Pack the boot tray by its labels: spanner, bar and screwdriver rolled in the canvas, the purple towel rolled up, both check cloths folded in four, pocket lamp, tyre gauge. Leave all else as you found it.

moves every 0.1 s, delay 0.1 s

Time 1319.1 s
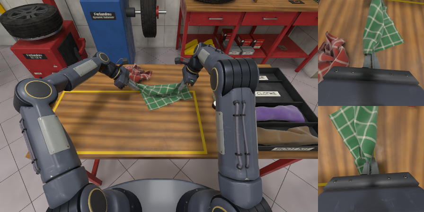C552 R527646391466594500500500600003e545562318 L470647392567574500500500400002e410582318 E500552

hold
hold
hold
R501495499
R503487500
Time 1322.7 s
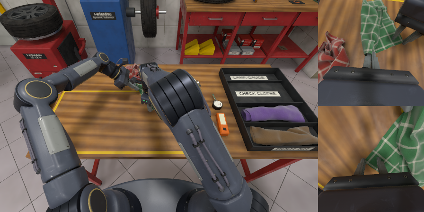C552 R490654365500600500537500593034e508557298 L471647392567574500500500400002e410582319 E500552

R501502500500500500494
R502502501500500500490
R502502501500500500490
R502502502500500500490
Re496505502
R502502501500500500490
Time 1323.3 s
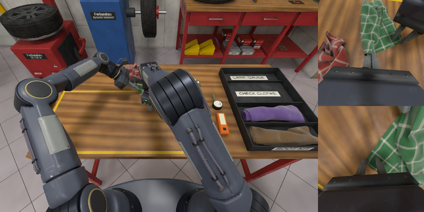C552 R490654366500600500537500593024e508558299 L471647392567574500500500400002e410582319 E500552

R502501501500500500490
R502501501500500500497
R502501502
R502501502500500500497
R503501501
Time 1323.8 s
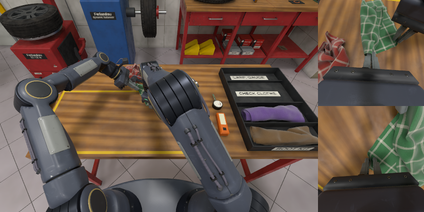C552 R490654367500600500537500593011e508559299 L471646392567574500500500400002e410582319 E500552

R503501501500500500497
hold
R502502501
R502501501
R503501501
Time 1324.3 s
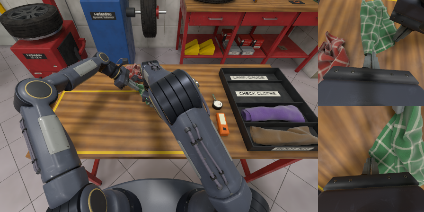C552 R491654368500600500537500593003e508559300 L471646392567574500500500400002e410582319 E500552

hold
hold
hold
hold
R503501499500499501500 L501493497
R504500500500498502500 L500485495500500502500
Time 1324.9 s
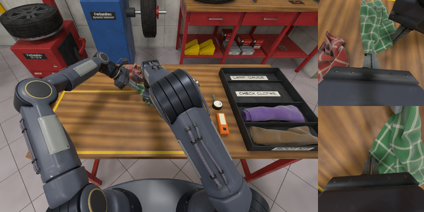C552 R491654368499600500537500593003e508559300 L471646392567574500500500400002e410582319 E500552

R506498501500497504500 L500476492500500503500
R507495502501496506500 L501471490499500503500
R508492502501495506500 L502468490499500504500
R509490502501495506500 L503469490500500504500
R509490503500495506500 L502469489500500504500
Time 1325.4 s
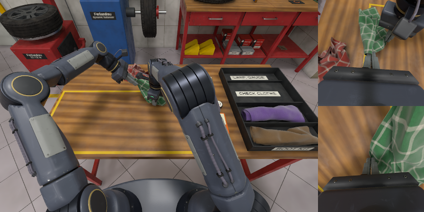C552 R494651370491600500530502595003e514556301 L471632388563578500501500400002e411573314 E500552

R508489503500495506500 L501470488500501504500
R508488504501495507500 L502470487500501504500
R509486504502494508500 L503470486500500505500
R509483505502494507500 L504470484500500506500
R509482506502494507500 L504470484500500506500
